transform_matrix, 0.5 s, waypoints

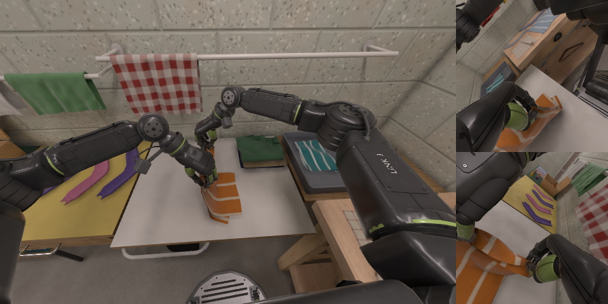R 552 5 173, -1 -3 -100, 18 98 -4, 0, tips 17 44 122, 21 57 125, 4 54 124, -13 52 121, -28 54 110. L 386 29 173, 0 1 -100, 30 95 1, 0, tips 16 -43 122, 20 -58 125, 4 -58 125, -13 -53 122, -27 -56 109. Base. Head -8 45. Camera 105 -12 587, 70 -10 -71, -14 -99 0
right matrix: -0.983 0.183 -0.015 0.552 0.183 0.982 -0.035 0.005 0.008 -0.037 -0.999 0.173; gripper: 0.000; thumb: 0.017 0.044 0.122; index: 0.021 0.057 0.125; middle: 0.004 0.054 0.124; ring: -0.013 0.052 0.121; little: -0.028 0.054 0.110
left matrix: -0.953 0.302 0.003 0.386 0.302 0.953 0.009 0.029 0.000 0.010 -1.000 0.173; gripper: 0.000; thumb: 0.016 -0.043 0.122; index: 0.020 -0.058 0.125; middle: 0.004 -0.058 0.125; ring: -0.013 -0.053 0.122; little: -0.027 -0.056 0.109
base: 0.000 0.000 0.000
head: -0.139 0.785

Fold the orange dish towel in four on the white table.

right matrix: -0.980 0.198 -0.005 0.557 0.199 0.979 -0.041 0.052 -0.003 -0.041 -0.999 0.121; thumb: 0.017 0.055 0.117; index: 0.020 0.047 0.121; middle: 0.004 0.052 0.123; ring: -0.013 0.053 0.121
left matrix: -0.953 0.302 0.001 0.392 0.302 0.953 0.010 0.077 0.002 0.010 -1.000 0.121; thumb: 0.017 -0.055 0.117; index: 0.021 -0.049 0.122; middle: 0.004 -0.054 0.123
head: -0.142 0.786
